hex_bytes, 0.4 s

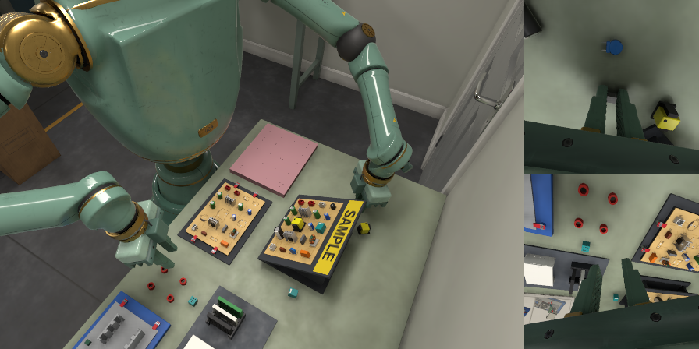R -179 663 313, 34 94 0, 1 0 100, 26. L 264 770 508, -8 100 -1, 13 0 -99, 13. Base. Camera 1585, 1 79 62, 100 -1 0

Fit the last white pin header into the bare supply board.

800800800800800800C3980073A7477FF7F679AEA2800800800
